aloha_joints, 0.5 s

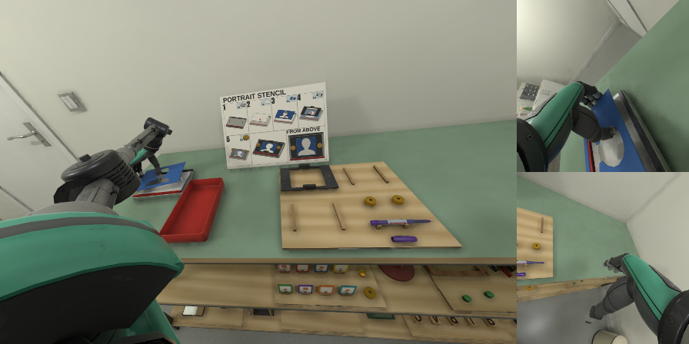R joints 95 52 -49 112 -113 102 -132, 532 -199 242, 0 0 -100, 100 0 0, 96, tips 15 -12 123, 21 106 124, 4 106 125, -13 107 122, -28 104 102. L joints 78 78 -60 34 43 -98 79, 272 815 37, -20 -14 -97, 66 -75 -3, 52, tips 15 -12 125, 21 -79 125, 4 -80 125, -13 -83 122, -28 -75 109. Torso joints 171. Base. Head 41 26. Camera 167 60 409, 56 59 -58, 64 -76 -14
[1.359, 1.356, -1.049, 0.587, 0.747, -1.704, 1.383, 0.54, 0.015, -0.012, 0.125, 0.021, -0.079, 0.125, 0.004, -0.080, 0.125, -0.013, -0.083, 0.122, -0.028, -0.075, 0.109, 1.649, 0.905, -0.861, 1.957, -1.980, 1.772, -2.301, 1.00, 0.015, -0.012, 0.123, 0.021, 0.106, 0.124, 0.004, 0.106, 0.125, -0.013, 0.107, 0.122, -0.028, 0.104, 0.102, 0.171, 0.000, 0.000, 0.000, 0.715, 0.460]

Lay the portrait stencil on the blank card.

[1.357, 1.351, -1.073, 0.636, 0.687, -1.733, 1.391, 0.52, 0.016, -0.013, 0.125, 0.021, -0.077, 0.125, 0.004, -0.080, 0.125, -0.013, -0.083, 0.122, -0.028, -0.075, 0.109, 1.649, 0.906, -0.861, 1.957, -1.980, 1.772, -2.301, 1.00, 0.015, -0.012, 0.123, 0.021, 0.106, 0.124, 0.004, 0.106, 0.125, -0.013, 0.107, 0.122, -0.028, 0.104, 0.102, 0.171, 0.000, 0.000, 0.000, 0.713, 0.460]
